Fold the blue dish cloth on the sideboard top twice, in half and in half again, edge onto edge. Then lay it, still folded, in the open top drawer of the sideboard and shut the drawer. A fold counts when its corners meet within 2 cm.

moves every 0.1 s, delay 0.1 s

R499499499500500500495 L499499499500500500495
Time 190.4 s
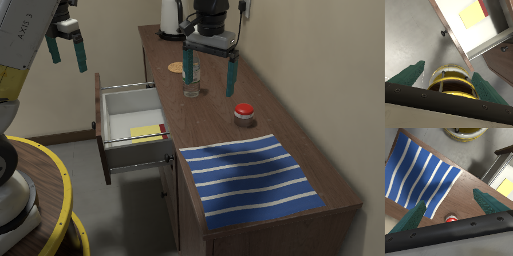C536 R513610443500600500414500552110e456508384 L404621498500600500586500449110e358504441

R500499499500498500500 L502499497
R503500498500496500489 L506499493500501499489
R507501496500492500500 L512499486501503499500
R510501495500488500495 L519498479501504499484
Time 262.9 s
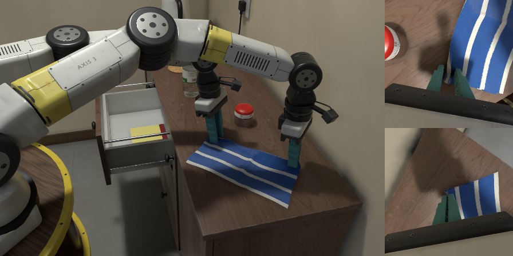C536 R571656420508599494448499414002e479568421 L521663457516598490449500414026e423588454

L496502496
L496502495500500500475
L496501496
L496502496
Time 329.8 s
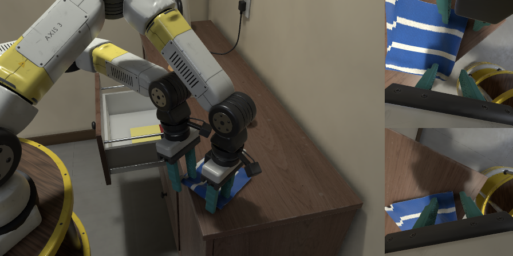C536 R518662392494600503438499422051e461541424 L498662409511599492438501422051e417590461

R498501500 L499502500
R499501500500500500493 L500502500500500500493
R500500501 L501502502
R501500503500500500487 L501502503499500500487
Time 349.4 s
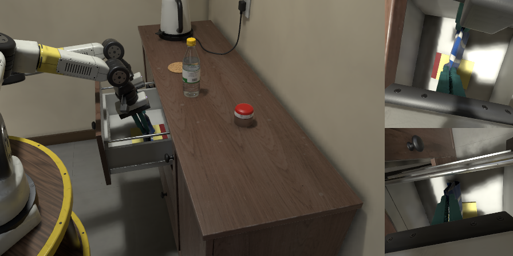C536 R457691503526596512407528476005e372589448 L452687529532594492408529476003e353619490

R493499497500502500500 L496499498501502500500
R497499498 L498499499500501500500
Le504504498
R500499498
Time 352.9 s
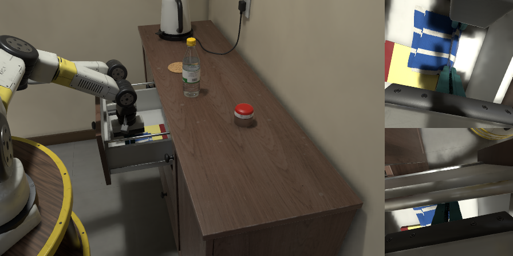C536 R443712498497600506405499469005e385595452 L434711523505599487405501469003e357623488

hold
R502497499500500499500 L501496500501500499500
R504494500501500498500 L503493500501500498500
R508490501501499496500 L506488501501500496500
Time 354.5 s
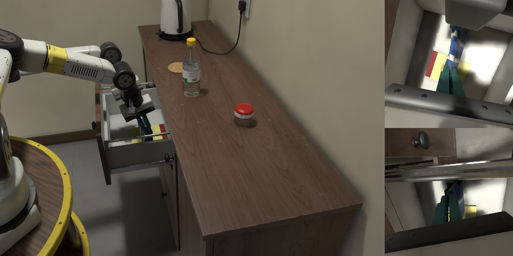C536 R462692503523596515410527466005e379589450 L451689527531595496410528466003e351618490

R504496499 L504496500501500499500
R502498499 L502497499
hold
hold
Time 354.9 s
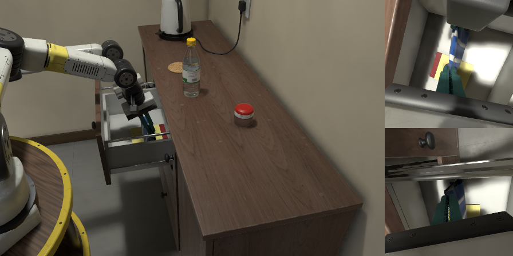C536 R464691503524596515410528467005e379588450 L453687527533595496410530467003e352617491

hold
hold
hold
hold
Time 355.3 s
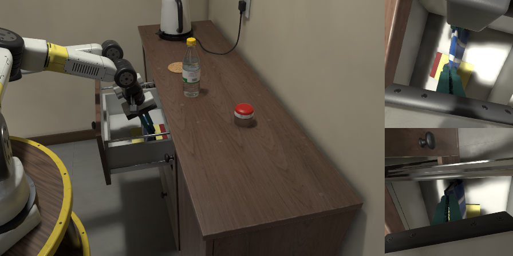C536 R464691503524596515410528467005e379588450 L453687527533595496410530467003e352617491

hold
hold
hold
hold
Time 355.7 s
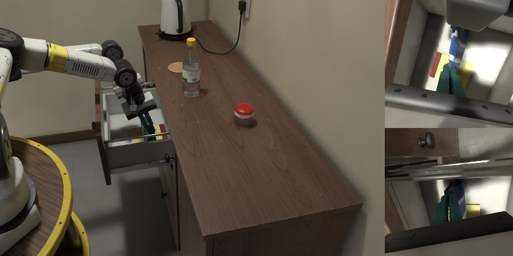C536 R464691503524596515410528467005e379588450 L453687527532595496410530467003e352617491

hold
hold
hold
R499499499 L499499500500501500500
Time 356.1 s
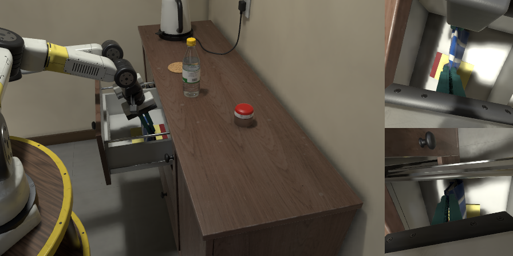C536 R464691503524596515410528467005e379588450 L453687527532595496410530467003e352617491

R496498499500501500500 L498499500
R493497498500502500500 L496498500500502500500
R491496498500502499500 L494498501
R490496499500502499500 L494498501500502500500
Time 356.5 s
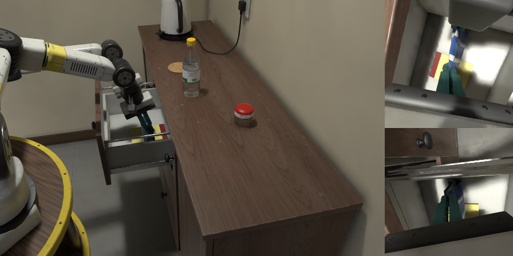C536 R461690503524596514409528468005e376588449 L452687528532594495410529469003e351617491

R490497499500503500500 L494498500500503500500
R493498498 L496498500
R496498498500501500500 L498499500501501500500
R498498499 L499499500
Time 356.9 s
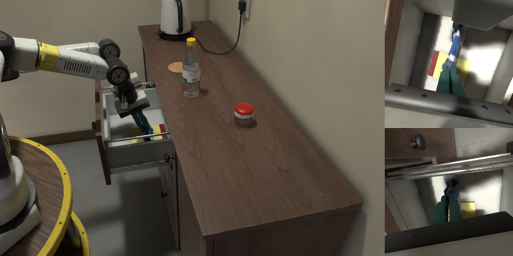C536 R458689503525596513409528471005e374587448 L449687528532594494409529471003e350617491

hold
hold
hold
hold
R498500498500501500500 L499499498500501500500
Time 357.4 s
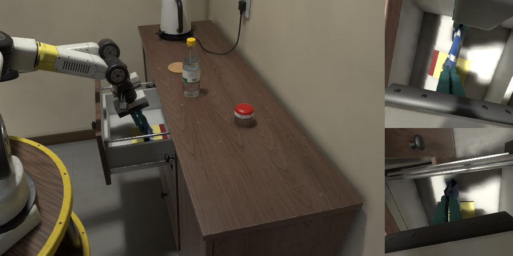C536 R457689503525596513408528471005e373587448 L449687529532595495409529472003e350617491

R496500497
R493500497501502500500 L497500498500502500500
R491501497501504500500 L496501498500504500500
R490501496500504500500 L496501498500504500500e500507498
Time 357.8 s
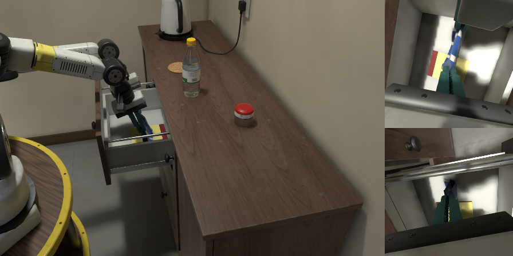C536 R454689502526596513407528475005e371587447 L448687528532595493408529475003e349617491

R490501496500503500500 L496500498500503500500e501510497
R492501497500503500500 L497500498500502500500e501509497
R495501497 L498500499500502500500e502507498
Le502504498
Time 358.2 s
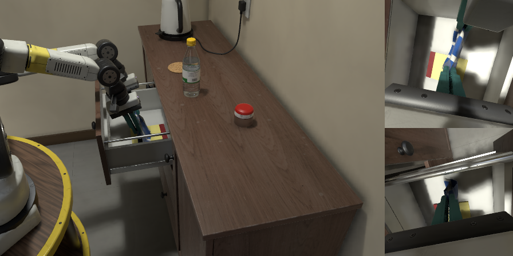C536 R451690501526596512406528478005e368588446 L447688528532594492407529479003e348620490

hold
hold
L500499499
hold
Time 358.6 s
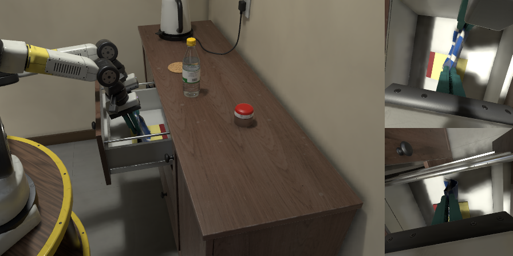C536 R451690501526596512407528478005e368588446 L447688528532594491407529479003e349621490

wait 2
R502499499 L501499499501499500500
R504499500500499500500 L502499500
R508500501500498499500 L503499500500498499500
R511500502500497499500 L505499500500497499500
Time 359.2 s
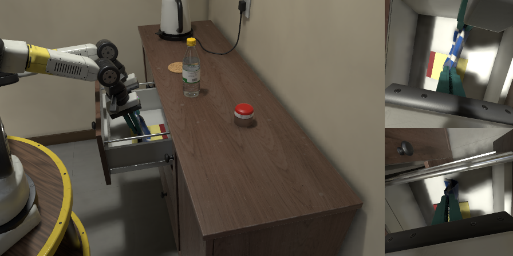C536 R452690502526596512407528477005e369588446 L447688528532594492407529478003e349621490

R513499503500496500500 L506499501501496500500
R515499504501496500500 L507498501501495500500
R516500504501495499500e513506505 L507498501500495499500
R515500504501495499500 L507499501500496499500
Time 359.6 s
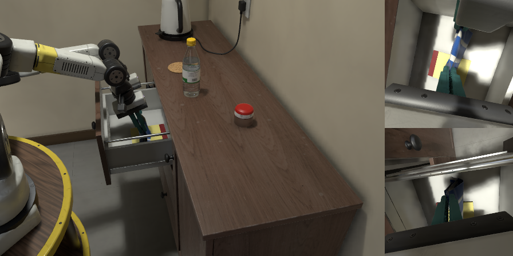C536 R458690504526596514409529472005e375589449 L450688529533594495409530471003e350620490

R514500504500496499500 L506499501501496499500
R512499503500497499500 L505499501501496499500
R508499501500498500500 L503499501
R506499500501498500500 L502499500500499500500
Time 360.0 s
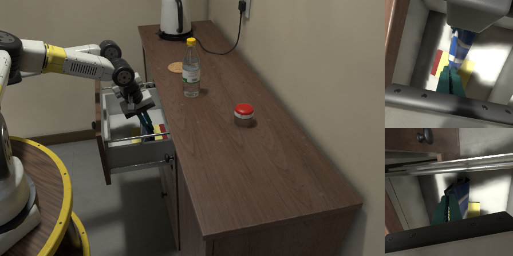C536 R463691506526595515411530466005e379589450 L452688530534594497411531466003e352620490

hold
R501499499
hold
hold
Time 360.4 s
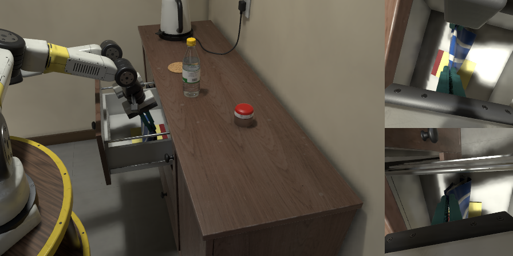C536 R464690506525595516411530465005e380589450 L453688530534594497411531466003e352620490

hold
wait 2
R500498499 L501498499
R500497499500501500500 L501496500
R500494499500502500500 L502495501500501500500
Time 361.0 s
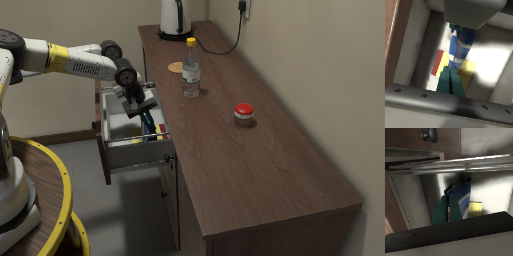C536 R464690506526595516411530465005e380589450 L453688530534594497411531466003e352620490

R499492499500502500500 L502494501500502500500
R499491499500502500500 L503493501501502500500
R499491499500502499500 L503493501501502500500
R499493499 L502494501500502500500
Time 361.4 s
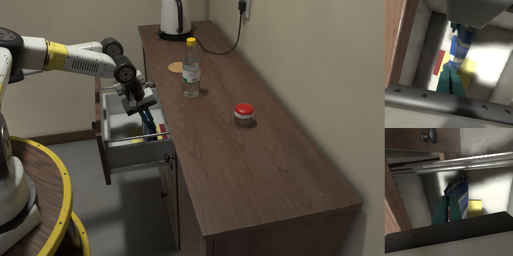C536 R464687506526595515410530468005e378587450 L454685531534594496411531468003e354618490

R499495499500501500500 L501496500
hold
L500499499
Le504504498
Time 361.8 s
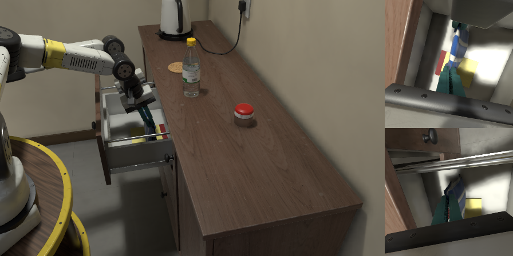C536 R463686506526595515410530469005e378587450 L454684531534594496410531469003e355617490

hold
hold
hold
hold
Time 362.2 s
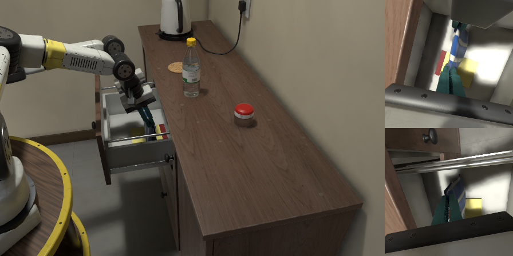C536 R463686506526595515410530469005e378587450 L454684531534594495410531469003e355618490

hold
hold
hold
hold
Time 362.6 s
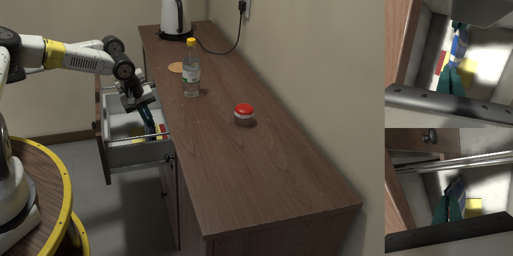C536 R463686506526595515410530469005e378587450 L454684531534594496410531469003e355618490

hold
hold
R501500498 L500499498
R501501497 L500500497
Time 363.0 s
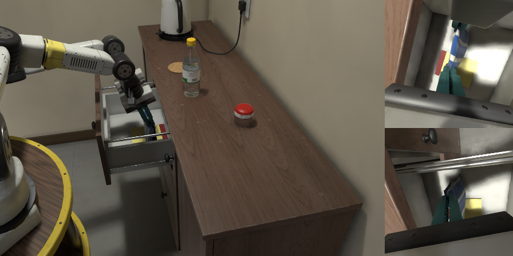C536 R463686506526595515410530469005e378587450 L454684531534594496410531469003e355618490

R501502495 L500502496
R501503494 L500503494
R499504494 L499503494
R496505493500501500500 L497503494500501500500
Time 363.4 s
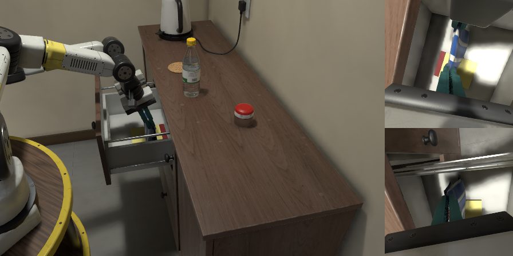C536 R464687505526595515410530469005e378587450 L454686530534594496410531469003e354619490

R493504493500502500500 L496503494500502500500
R493504493 L496503495
R494504494500501500500 L497503496500501500500
R496505495500501500500 L498503496500501500500e499499500
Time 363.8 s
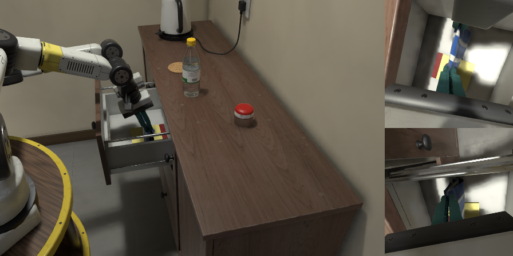C536 R461689502526595514409530471005e375588449 L453687528534594495410531471003e352621490

R499504496 L499503496e500495501
R500503497 Le501495502
hold
L500499499
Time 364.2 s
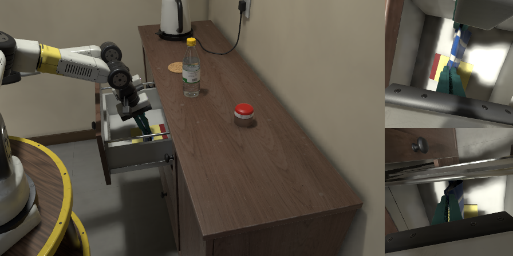C536 R460691501526595514409530471005e375588449 L452689527534594495409531471003e351619490

hold
hold
hold
hold
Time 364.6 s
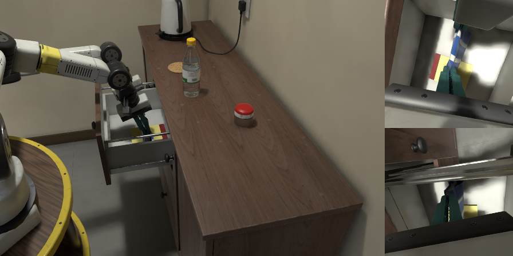C536 R460691501526595514409530471005e375588449 L452689527534594494409531472003e351619490

hold
hold
hold
hold
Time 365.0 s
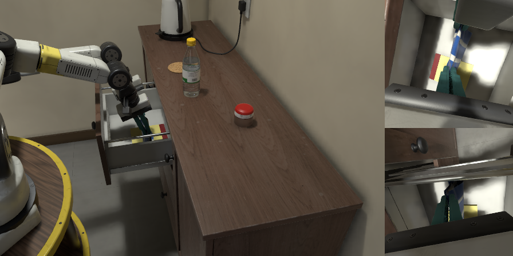C536 R460691501526595514409530471005e375588449 L452689527534594494409531472003e351619490

hold
R498501499500501501500 L498501499500501501500
R494504499500501502500 L495503499500501502500
R489507498499501504500 L490507499500501504500
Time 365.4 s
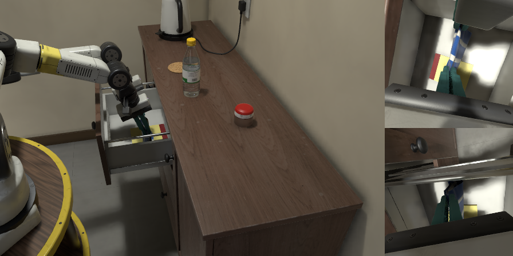C536 R459692501526596514408528472005e375588449 L452689527533594494409530472003e351619490

R485509498498501506500e505506502 L486510499499501507500
R483511498498501508500 L485513499498501509500
R482514498498501510500 L484514499497501511500
R481515498497501513500 L483516499497501513500
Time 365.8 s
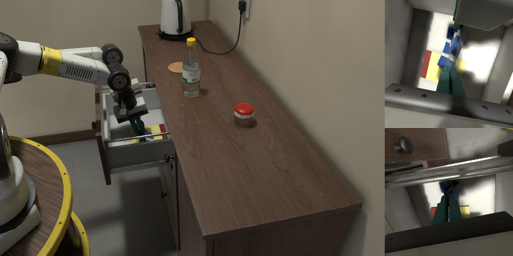C536 R452697501516598511406518473005e377589449 L445695527522597491406519473003e355618490

R481516498496501515500 L483516499497501514500
R482515497496501515500 L484515499497501515500
R483513497497501514500 L484513498497501515500
R483509497498501513500 L485510498498501513500
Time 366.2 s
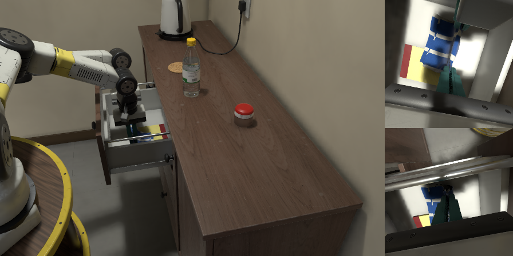C536 R444704501495600505404497474005e388590452 L438702527501599486403497474003e367616488

R484506497498502510500 L487507498499502510500
R486503497498502507500 L489503498499502506500
R488501497499502504500 L491501498499502503500
R492500498 L494500499500501502500
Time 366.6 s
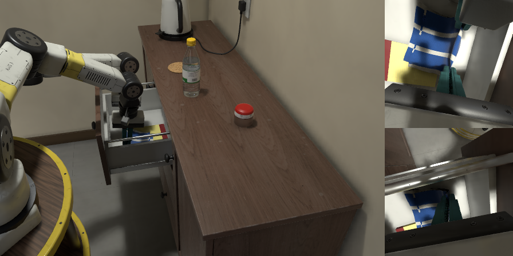C536 R437707500482598503404483477005e391590453 L433705526488598483404485477003e372616487

R495499498500501501500 L496499499
R498499498500500501500
hold
hold
